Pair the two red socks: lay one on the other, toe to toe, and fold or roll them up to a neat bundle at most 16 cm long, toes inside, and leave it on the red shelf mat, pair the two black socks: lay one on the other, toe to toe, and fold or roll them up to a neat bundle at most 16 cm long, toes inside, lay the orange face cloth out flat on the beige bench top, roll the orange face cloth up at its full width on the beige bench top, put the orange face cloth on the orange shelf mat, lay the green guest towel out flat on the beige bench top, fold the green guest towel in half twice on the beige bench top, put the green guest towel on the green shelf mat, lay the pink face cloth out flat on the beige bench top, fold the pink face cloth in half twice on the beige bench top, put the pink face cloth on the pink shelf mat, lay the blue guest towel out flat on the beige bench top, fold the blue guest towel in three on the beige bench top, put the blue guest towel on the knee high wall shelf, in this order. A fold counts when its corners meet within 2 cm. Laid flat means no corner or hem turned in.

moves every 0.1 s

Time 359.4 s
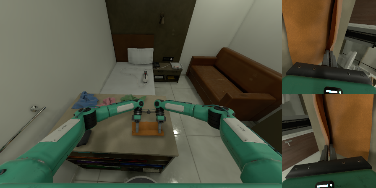C540 R532673335496566425503575566007e596598318 L489673337496565424497424435003e424605322 E500542

R500499500 L500499502
R500499502 L500499505
R500499502 L500499506
R500499502 L499500506
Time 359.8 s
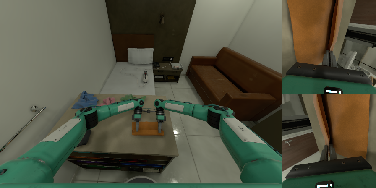C540 R533673336496566425503575566007e595598318 L490673339496565424497424435003e425605322 E500542

hold
L500499500
L500499499
hold
R499499499
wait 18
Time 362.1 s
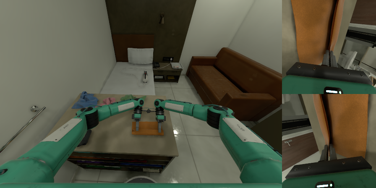C540 R533673337497566425503575566007e595598319 L490673340496565424497424435003e426605323 E500542

R500499499505500500505 L499499499505500500505
R500499500510500500503 L499499500511500499507
R500499500513500499500 L500499500513500499500
R499500500513500499505 L500500500513500499505
